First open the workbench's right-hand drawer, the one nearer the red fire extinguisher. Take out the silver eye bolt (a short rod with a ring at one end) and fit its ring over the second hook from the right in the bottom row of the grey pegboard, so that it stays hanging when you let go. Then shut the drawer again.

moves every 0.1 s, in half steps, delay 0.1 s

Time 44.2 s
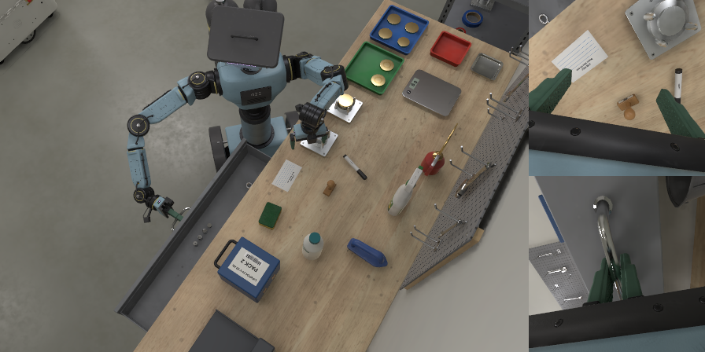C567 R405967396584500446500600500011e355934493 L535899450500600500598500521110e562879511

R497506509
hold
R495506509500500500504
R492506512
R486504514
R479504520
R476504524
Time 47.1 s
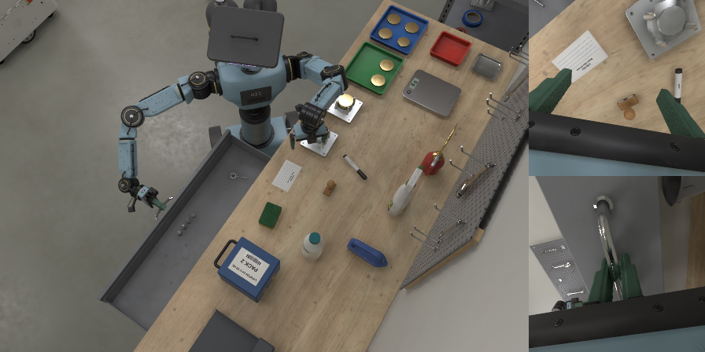C567 R387967408584499445501600500011e348934504 L535899450500600500598500521110e562879511

hold
hold
hold
hold
R498500502
R489500506
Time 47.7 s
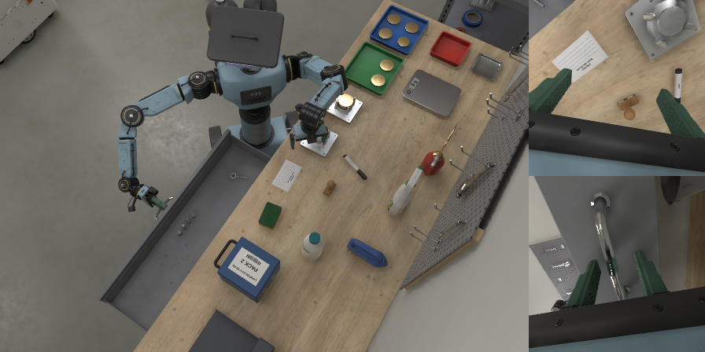C567 R387968409584499446500600500045e347934505 L535898450500600500598500521110e562879511

R476500512
R465500520
R462500525
R460500525
R463500522
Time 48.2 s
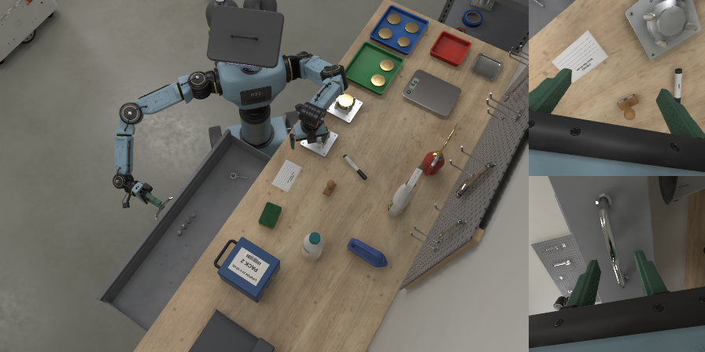C567 R378968414584499446500600500045e345934509 L535898450500600500598500521110e562879511

R470500517
R478500512
R489500506
hold
hold
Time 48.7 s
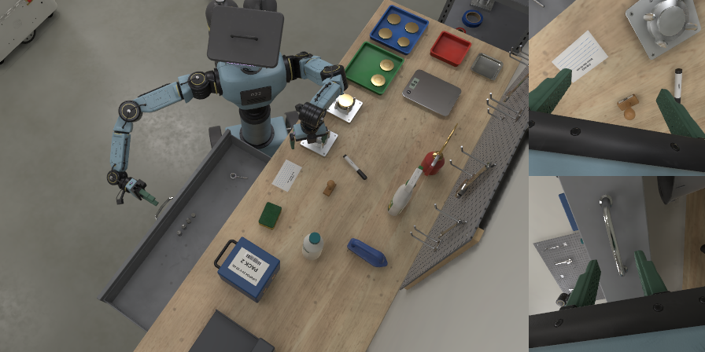C567 R373968417584499446500600500045e344935511 L535898450500600500598500521110e562879511

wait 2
R500498500
R500494500e500492500
R500490500e500486498
R500486500e500482498 L500502500e512490500
R500482500e500482500 Le514490502
R500478500e500478500 Le516486501
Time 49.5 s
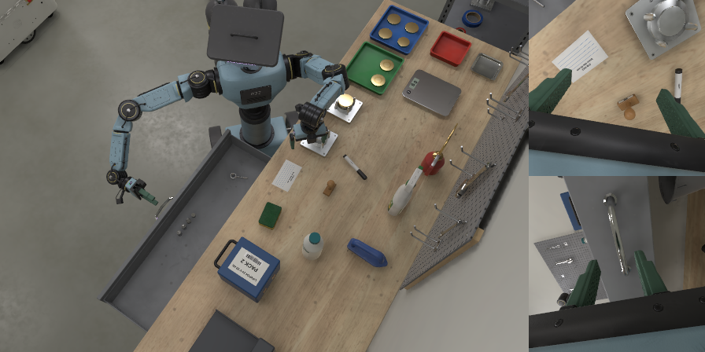C567 R373965417584499446501600500045e344931511 L535899450500600500598500521110e564877511

R500474500e500474500 Le518482501
R500472500e500470500 Le520480501
R500468500e500466500 Le520480501
R500464500e500462500 Le520478501
R500462500e500460500 Le520476501
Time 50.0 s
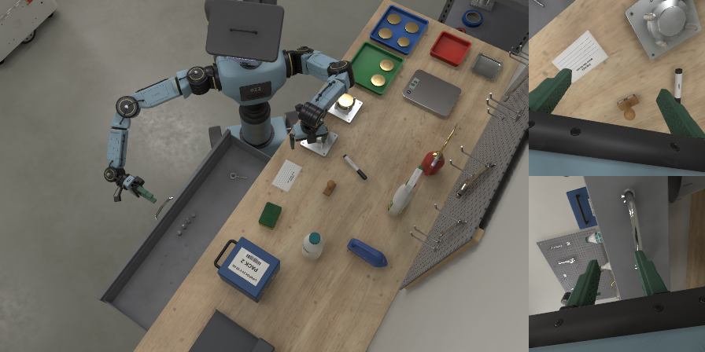C567 R373957417584499446500600500045e344922511 L535899450500600500598500521110e569871511

R500460500e500460500 Le520474501
R500458500e500458500 Le520474501
R500458500e500456500 Le518474499
R500456500e498458502 Le516474499
R500456500e498460502 Le516474499
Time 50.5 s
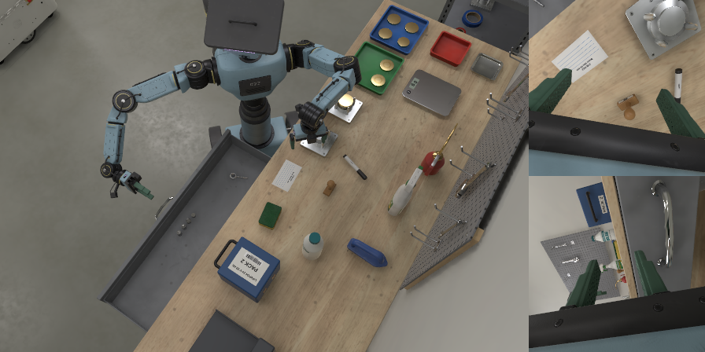C567 R373945417584499446500600500045e344911511 L535899450500600500598500521110e574864511

R500456500e498458502 Le516474499
R500456500e500456500 Le514474498
R500458500e500458500 Le514474498
R500460500e500458500 Le512474498
R500462500e500460500 Le512474498
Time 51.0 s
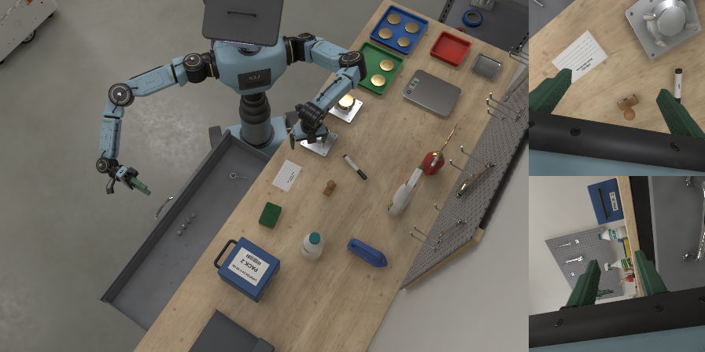C567 R373934417584500446500600500045e344899511 L535899450500600500598500521110e578857510

R502462500e502458498 Le512474498
R500468500e502462498 Le510476498
R500470500e500468498 Le508482499
R500476500e500474500 Le506486499
R500476500e500478500 L500498500e504486499
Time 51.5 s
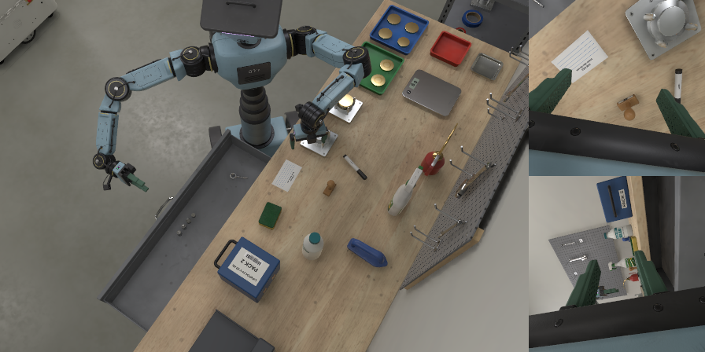C567 R373925417584500446500600500045e344891511 L535899450500600500598500521110e580852510

R500482500e500482500 Le504488499
R500486500e500486500 L500498500
R500490500e500490500
hold
hold
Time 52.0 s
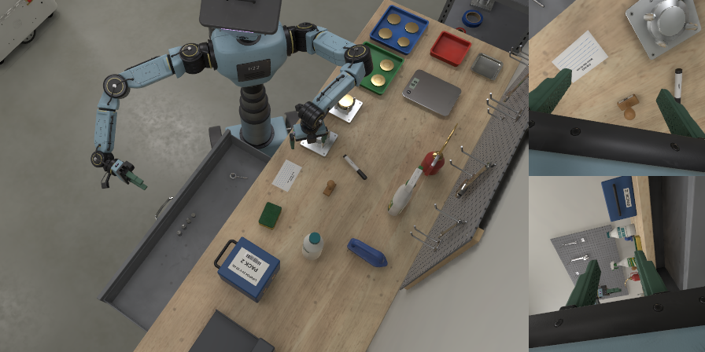C567 R373920417584499446500600500045e344887511 L535899450500600500598500521110e581849509

hold
L488500500500496500500
L473502498500492500500
L455506499500488500500
L445508501500484500460
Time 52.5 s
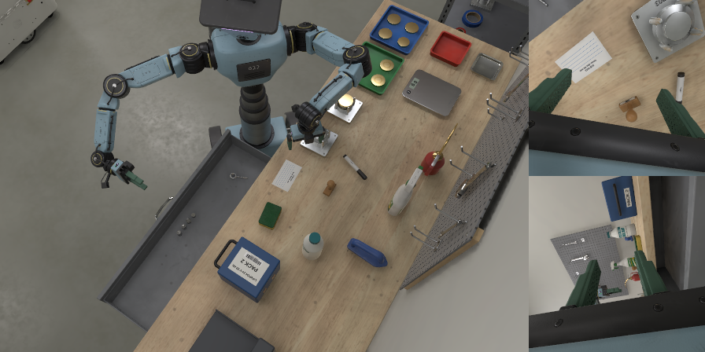C567 R373920417584499446500600500045e344887511 L530899450500600500596500527110e578848507

L441510502500482500460
L441510502500482500460
L443512501500482500460e463492484
L445514501500482500460e463492484
L445514499500482500467e463496484
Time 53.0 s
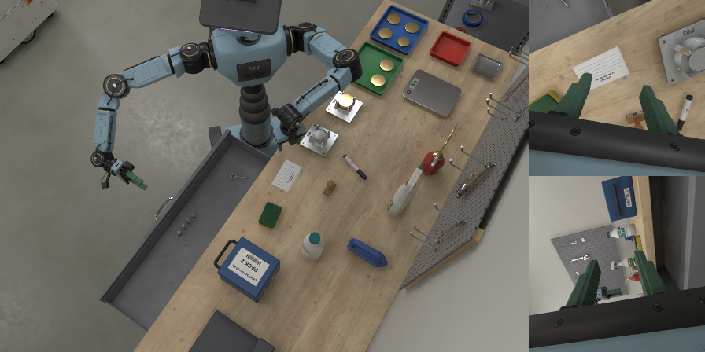C567 R373920417584499446501600500045e344887511 L514903451500600500590500543048e568847502

L443514497500482502500
L441516500500480502500
L443518501498480500500
L444522503498480500500
L442526504500478500500
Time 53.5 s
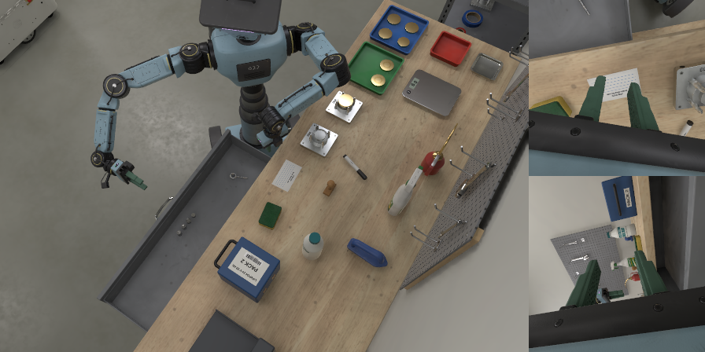C567 R373920417584499446500600500045e344887511 L498907451500600500581500559030e557848497

L443528501500478500500e453504486
L447528501500478500500e455504487
L447528501500478500500e456508489
L447532501500476502500e453512488
L449536498500474500500
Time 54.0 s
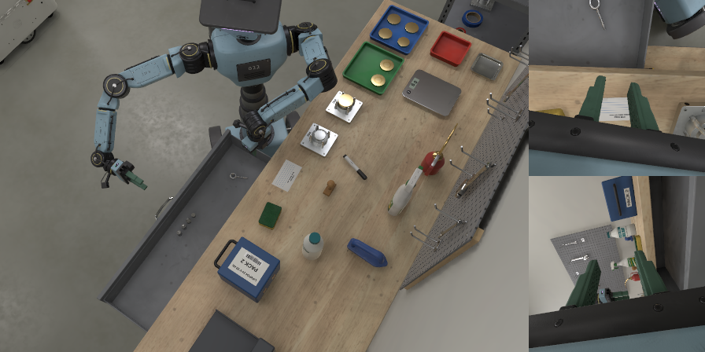C567 R373921417584500446500600500045e344887511 L483916452500600500566500575030e544850494

L453538498498474500500
L457540499500474500500
L461542498500472500500
L464548500500470500500
L467552499498470500500
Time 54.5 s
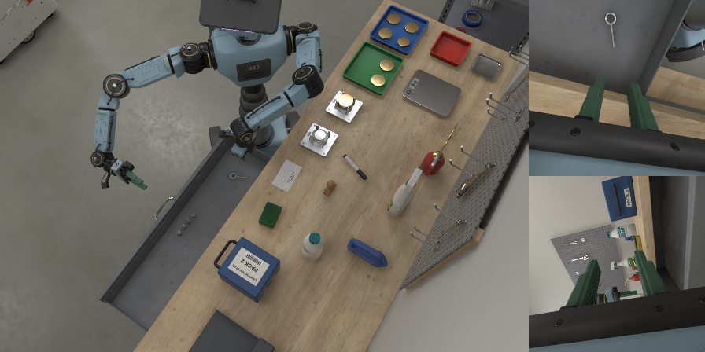C567 R373920417584499446500600500045e344887511 L471927451500600501543499590030e532856491

L473552498498468500500
L480552499500468502500e475520496
L488556498500472502500
L495560497500480500500
L498558498500490500500
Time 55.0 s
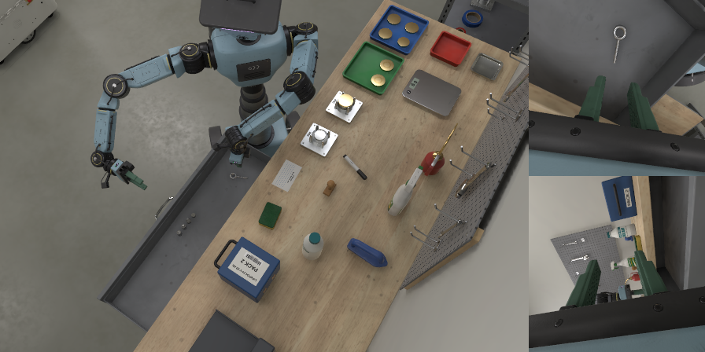C567 R373920417584499446500600500045e344887511 L467943451500600500518500598030e526863489

L496558501498496500500
L498558502e498544490
L502560502
L502560502
L500558502e501554494
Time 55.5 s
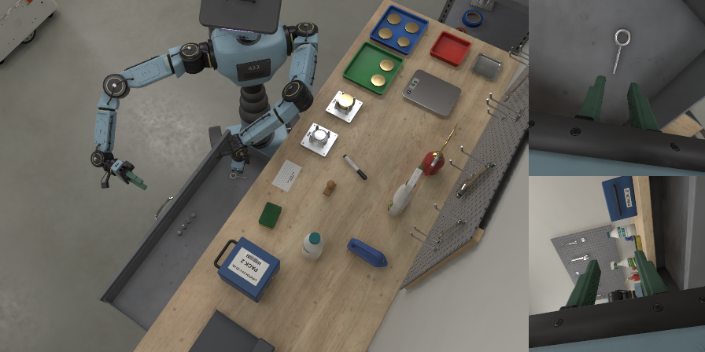C567 R373920417584500446500600500045e344887511 L467959451500600500516500599030e525875487

L498548500
L500534500
L500516500
L500506500
hold
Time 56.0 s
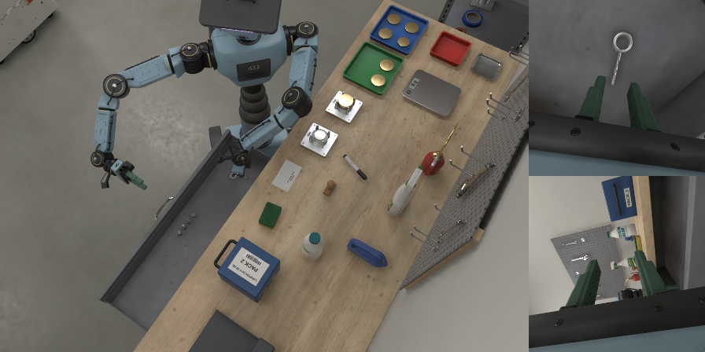C567 R373920417584499446500600500045e344887511 L466967451500600500516500599030e525882487

hold
L498508498502500500492
L498520498e496528501
L498530498e498540500
L498536498
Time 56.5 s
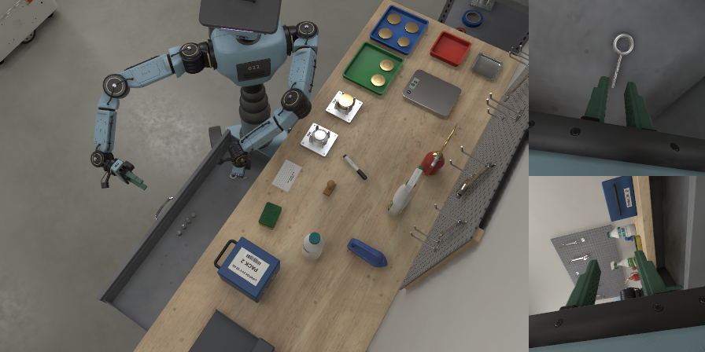C567 R373920417584499446500600500045e344886511 L466971451500600501516499599022e524887487

L498534502
L501528504
L502522502
L500518500
L498514498e498520502
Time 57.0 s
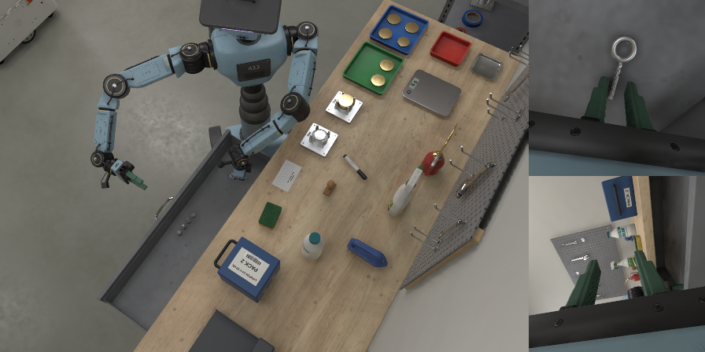C567 R373920417584499446500600500045e344887511 L466978451500600501516499599022e523892488

L500510498e502522502
L500508500
hold
L498502500
hold
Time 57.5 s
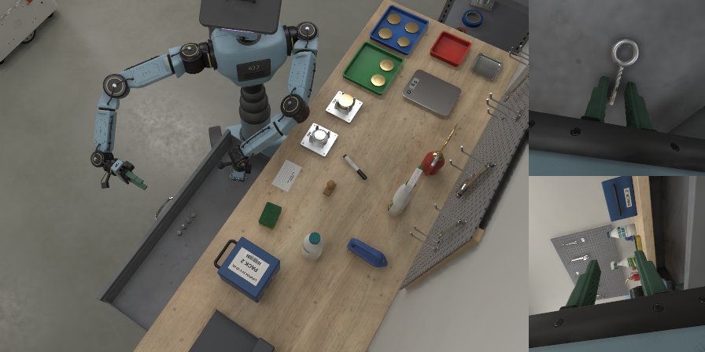C567 R373920417584499446501600500045e344887511 L466980451500600500516500599022e523896488

hold
hold
L500500500500500500478
hold
hold
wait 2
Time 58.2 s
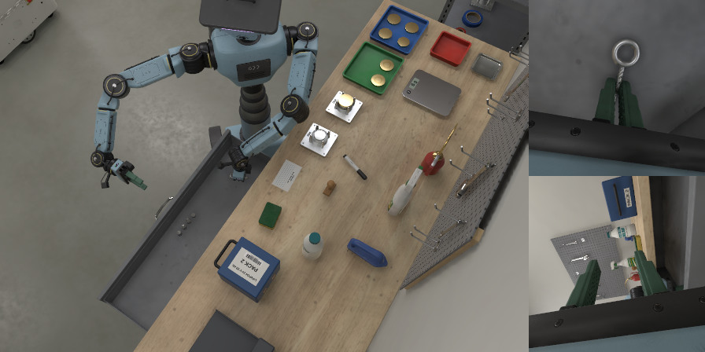C567 R373920417584499446500600500045e344887511 L466980451500600500516500599007e523896488

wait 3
R500498500 L500498500
R500492500e500492500 L500494500e500494500
R500484500e500484500 L500486500e500484500
R500478500e500476500 L500478500e500476500
R500472500e500472500 L500470502e500470500
R500464500e500464500 L500462500e500464500
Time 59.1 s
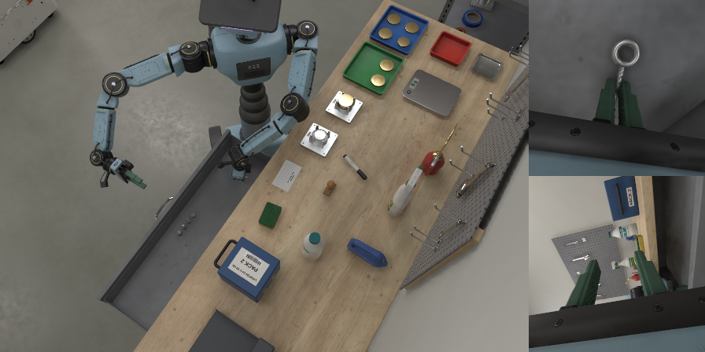C567 R373916417584499446501600500045e344882511 L466976451500600500516500599007e523891488

R500458500e498460502 L500456500e500460500
R500450500e499458504 L500452500e502454500
R500452500e499456504 L500450500e502452500
R500450500e498454502 L500450500e502454500
R500456500e500454500 L500456500e500456500
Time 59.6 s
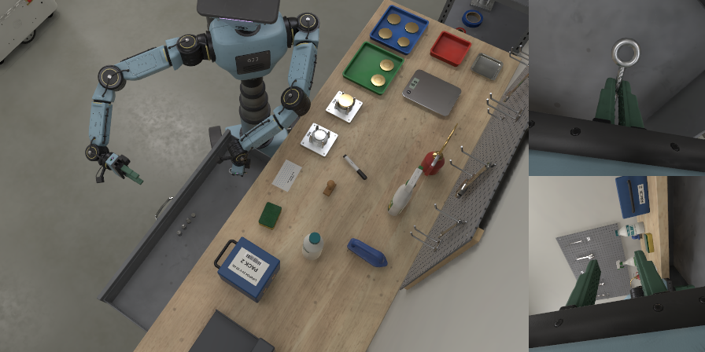C567 R373904417584499446500600500045e344870512 L466963451500600500516500599007e524878488

R500456500e500456500 L500458500e500456500
R500460500e500458500 L500460500e498460500
R500458500e500456500 L500456500e500456500
R500456500e500456500 L500454500e500454500
R500454500e500456502 L500454500e500456500
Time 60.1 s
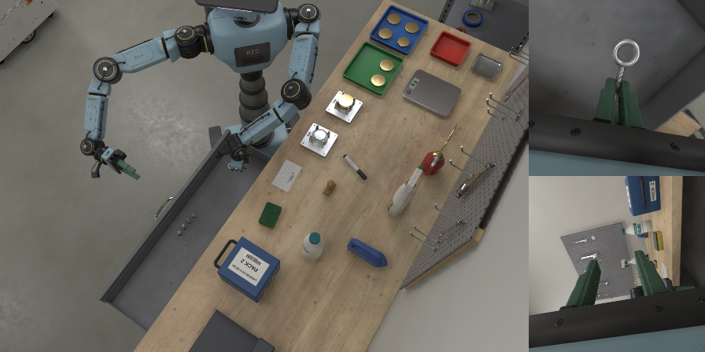C567 R373891417584499446500600500045e344858512 L466951451500600500516500599007e524866488

R498456500e500456502 L500456500e500456500
R500458500e500454500 L500458500e498458500
R500458500e500454500 L500458500e498456500
R500454500e500454500 L500456502e500456500
R500454500e500454500 L500454500e500456500
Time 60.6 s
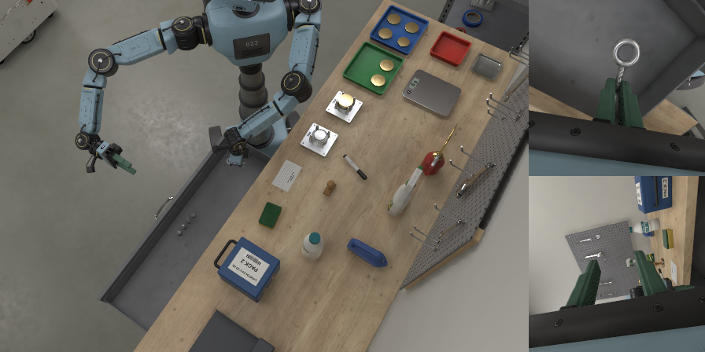C567 R373879417584499446500600500045e344846512 L466939451500600500516500599007e524854488

R500454500e500454500 L500454500e500456500
R500456500e500456500 L500454500e500454500
R500456500e500456500 L500456500e500454500
R500456500e500456500 L500456500e498456500
R500454500e500454502 L500454500e500456500
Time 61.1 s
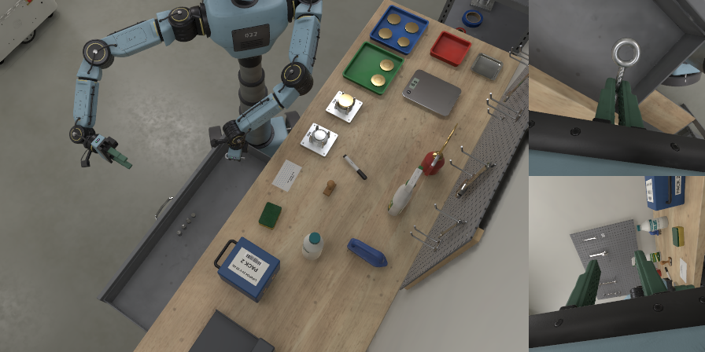C567 R373867417584499446500600500045e344833512 L466927451500600500516500599007e524841488

R500456500e500454500 L500456500e500456500
R500456500e500454500 L500456500e500456500
R500456500e500456500 L500456500e500456500
R500456500e500456500 L500456500e500456500
R500458500e500456500 L500456500e500456500
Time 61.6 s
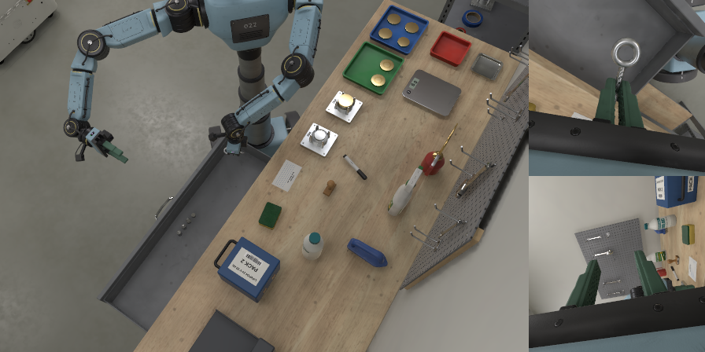C567 R373855417584499446500600500045e344821512 L466914451500600500516500599007e524829488

R500456500e500456500 L500456500e500456500
R500456500e500456500 L500458500e498458500
R500460500e500456500 L500460500e498458500
R500466500e501458496 L500464500e498462500
R500472500e501462496 L500472500e496468501
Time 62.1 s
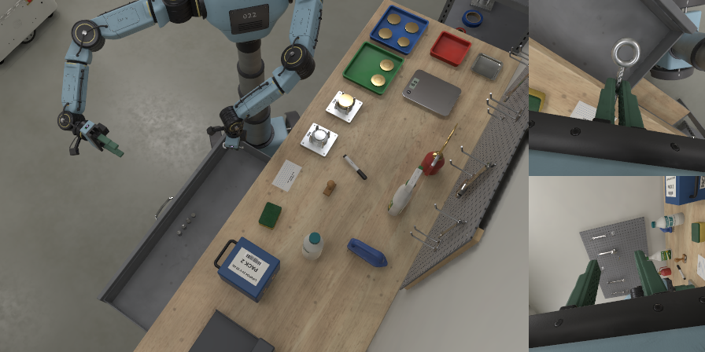C567 R373843417584500446500600500045e344809511 L466903451500600500516500599007e524818488

R500478500e502474498 L498480500e498478500
R500488500e500486500 L498486500e500486500
R502494500
hold
hold
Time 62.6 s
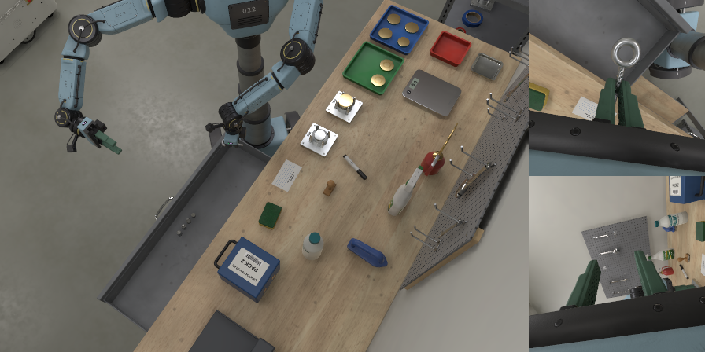C567 R373839417584500446500600500045e344805511 L466899451500600500516500599007e523814488

hold
E508498
E531492
E564484
E597475
E620469
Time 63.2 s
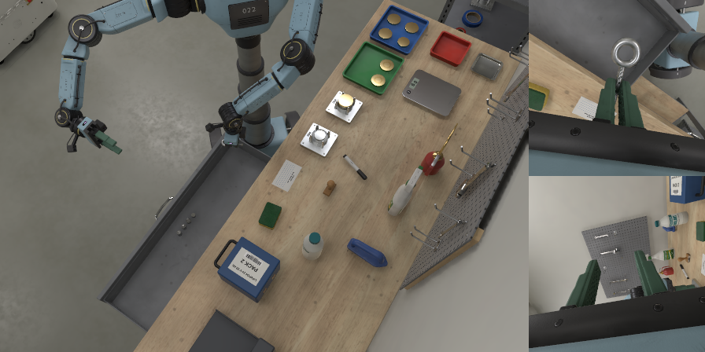C567 R373839417584499446500600500045e344805511 L466899451500600500516500599007e523814488

E629466
E623468
E601474
E566483
hold
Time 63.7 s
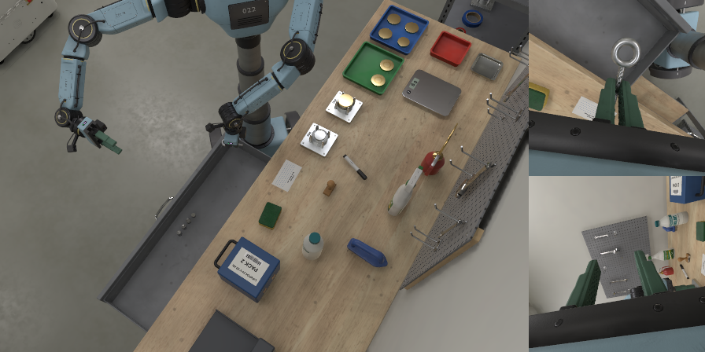C567 R373839417584499446500600500045e344805511 L466899451500600500516500599007e523814488

hold
hold
hold
hold
hold
L514492496497496500500
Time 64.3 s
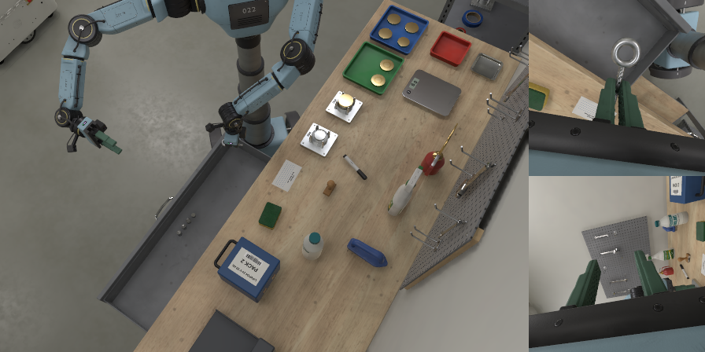C567 R373839417584499446500600500045e344805511 L466899451500600500516500599007e523814488

L529484493493490502500
L546476487492484503500
L557472480490480505500
L562468480489480507500
L565468482488480505500
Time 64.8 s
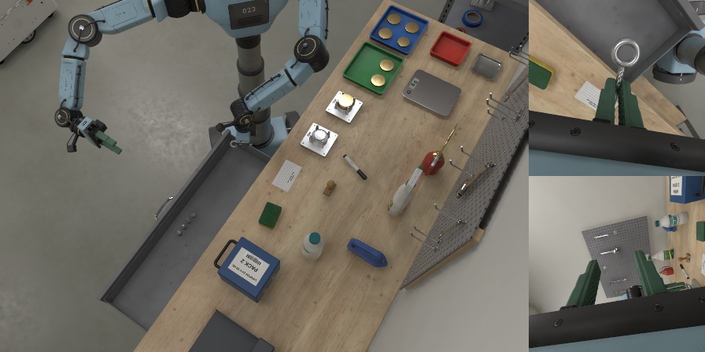C567 R373839417584499446501600500045e344805511 L478893447497600492501508600007e538807486

L565468482488478505500e566460503
L564470481488478505500e559460508
L564470481488478505500
L556472484490480505500e564492515
Re501500498 L540476490492486503500e572560520
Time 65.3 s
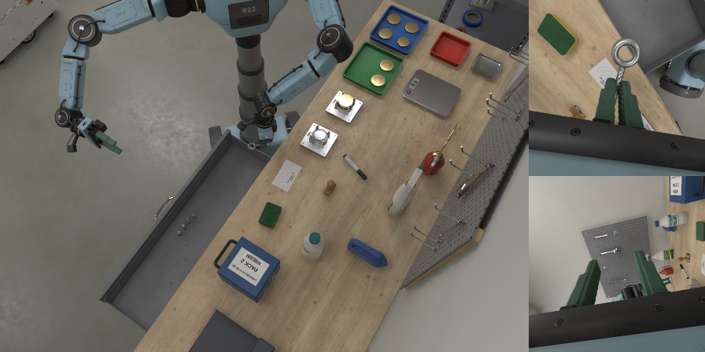C567 R373839417584499446500600500045e344805511 L495884442495598479481519596007e556799489

L538484490493486502500e566594525
L540488487493486502500e550570524
L536488489493488502500e539546523
R497500500 L542484488492486503500e539556528
L556476484489482504500e544566538
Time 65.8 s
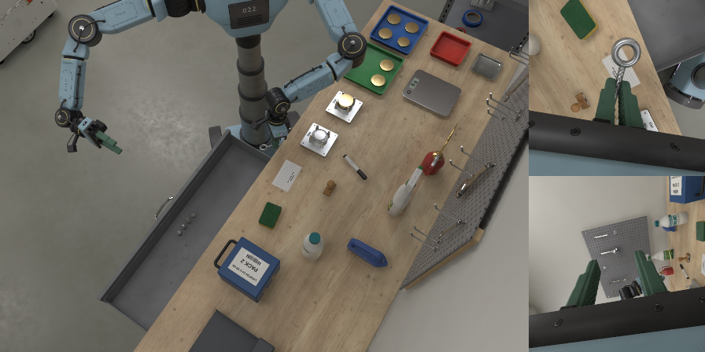C567 R373839417584499446501600500045e344805511 L505880439495596472468525591007e570818496

L567472481488478505500e543558539
L569468478488478505500e535546536
L565468479488478505500e528542535
L560468483488478505500e522538532
L561468484487478502500e518536531
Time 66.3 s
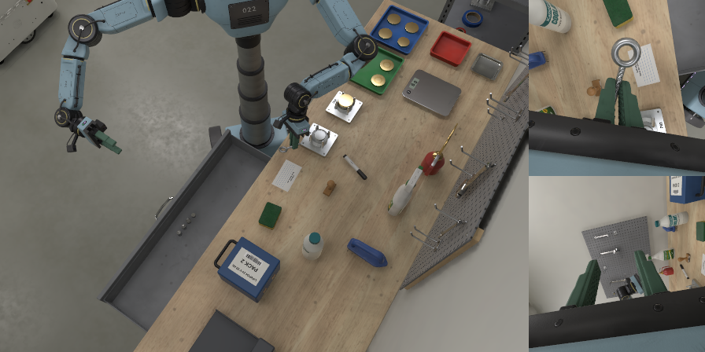C567 R373839417584499446501600500045e344805511 L523871433497592460449533579007e580831506

L567464483487478502500e518530528
L565464482488478505500e516524527
L564468481488478505500e513522525
L564470481488478505500e510520522
L565468482486478504500e510518519
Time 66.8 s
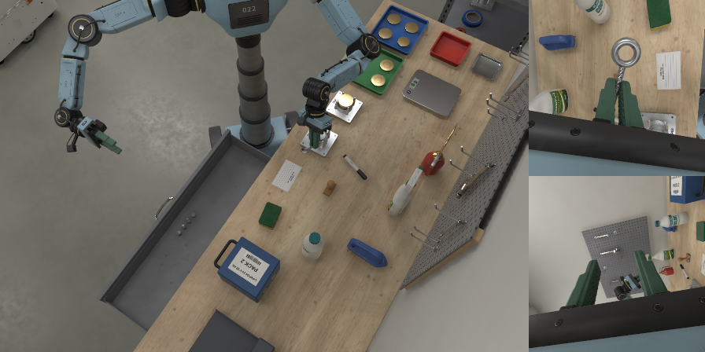C567 R373839417584499446500600500045e345805511 L541862428502586450432538563007e584838512

L565468482486478504500e507516516
L565472482488478505500e498522514
L565468482488478505500e491524511
L564466481488478505500e486524507
L567464481486478504500e483520501
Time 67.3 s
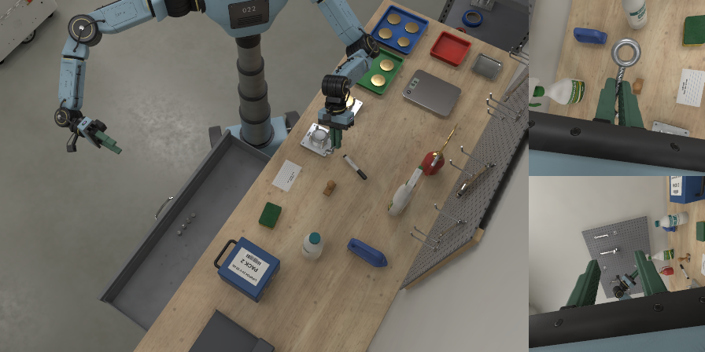C567 R373839417584499446500600500045e344805511 L559853423509580441419540542007e583843516

L565464482487478502500e481518497
L567464483489478504500e478516495
L567468481488478505500e474514491
L567470481486478504500e472512489
L564470484486478504500e470510485
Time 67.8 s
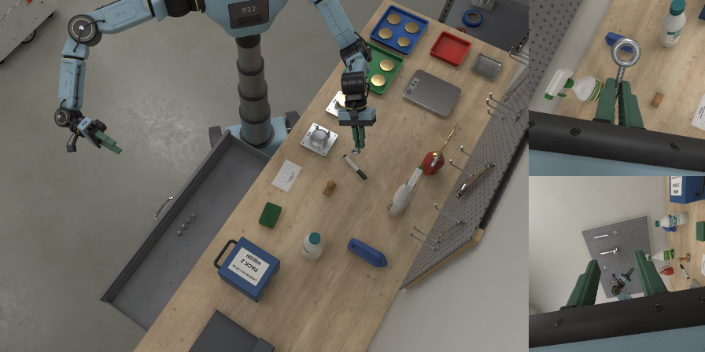C567 R373839417584499446500600500045e345805511 L578844418518573435411540520007e576847514

L566468485486478504500e472504481
L567466483486478504500e471496475
L568464479488478505500e469488471
L568466476488478505500e469482468
L567466481487478502500e471480470
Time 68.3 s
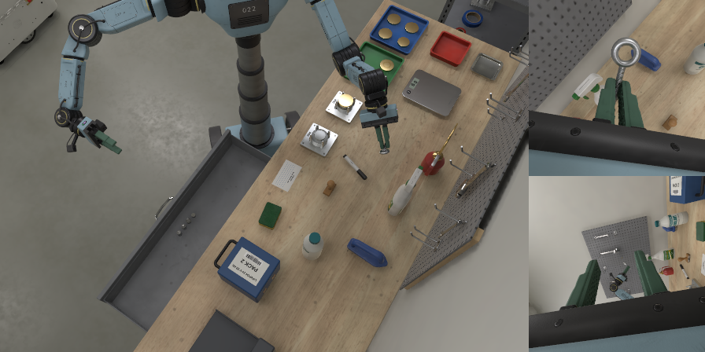C567 R373839417584499446500600500045e344805511 L597835413528567432407536496007e568845507

L564466484487478502500e472478471
L561464484486478504500e474472469
L561462484486478504500e482466472
L564462484486476504500e491460474
L567464483486476504500e498456477
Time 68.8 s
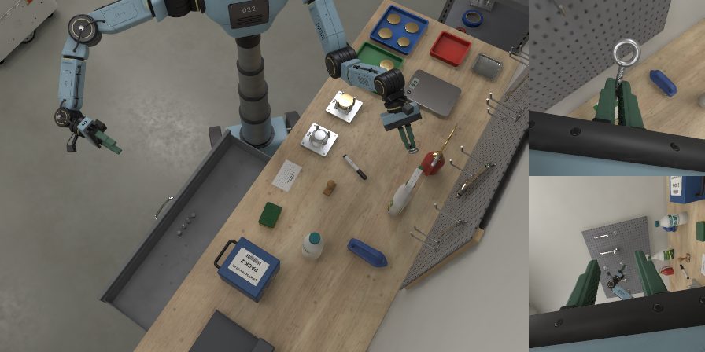C567 R373839417584499446500600500045e344805511 L614826409540561431408530473007e563837499

L568466485486478504500e500452479
L569468488486478504500e503452481
L556472490489482504500e506454484
L543476492492486501500e502460486
L525482495494492500500
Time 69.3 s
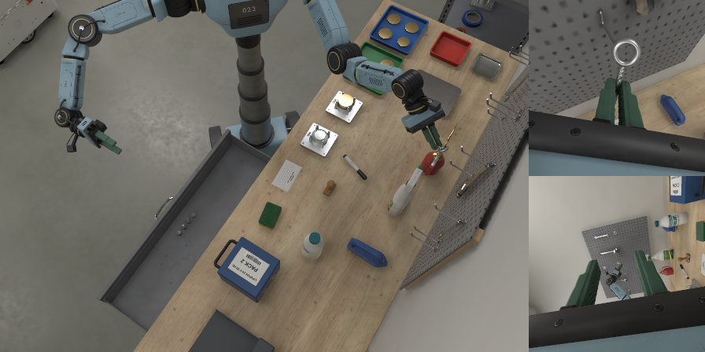C567 R373839417584499446500600500045e344805511 L630819405550556434414523454007e564824495

hold
L503496500
hold
hold
L501502496498500499500
L504508493
